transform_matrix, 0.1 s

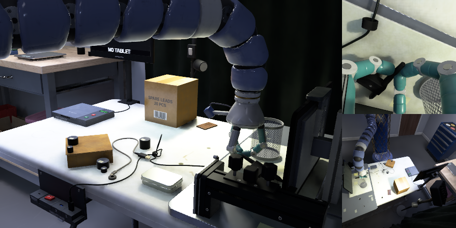R 899 -471 37, 0 0 -100, 99 -14 0, 6, tips 0 -16 132, 10 6 130, -5 4 131. Camera 173 -734 392, 79 53 -31, 56 -83 2
matrix: 0.140 0.990 0.003 0.899 0.990 -0.140 -0.001 -0.471 -0.001 0.004 -1.000 0.037; gripper: 0.006; thumb: 0.000 -0.016 0.132; index: 0.010 0.006 0.130; middle: -0.005 0.004 0.131

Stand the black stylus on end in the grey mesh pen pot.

matrix: 0.139 0.990 -0.001 0.898 0.990 -0.139 -0.001 -0.471 -0.002 -0.001 -1.000 0.057; gripper: 0.000; thumb: 0.000 -0.003 0.124; index: -0.004 -0.002 0.119; middle: 0.009 -0.005 0.119
